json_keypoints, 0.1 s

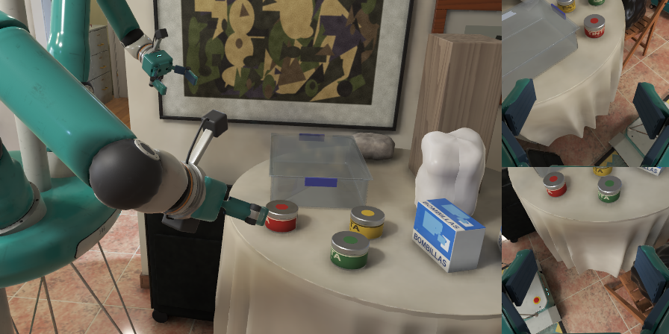R 537 -300 259, 35 79 -51, 90 -44 -7, 96. L 299 358 273, 73 -51 -46, -61 -79 -10, 96. Camera 629 -918 573, -10 92 -38, 99 11 2
{"right": {"points": [495.4, -394.4, 320.6, 485.2, -274.5, 263.3, 589.0, -325.6, 255.3]}, "left": {"points": [211.3, 418.9, 328.6, 263.2, 312.6, 267.3, 333.9, 403.7, 278.8]}}

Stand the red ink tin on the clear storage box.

{"right": {"points": [495.4, -394.9, 321.2, 485.2, -275.0, 263.9, 589.1, -326.1, 256.0]}, "left": {"points": [223.9, 415.1, 325.0, 270.5, 305.2, 265.7, 345.9, 392.7, 276.3]}}
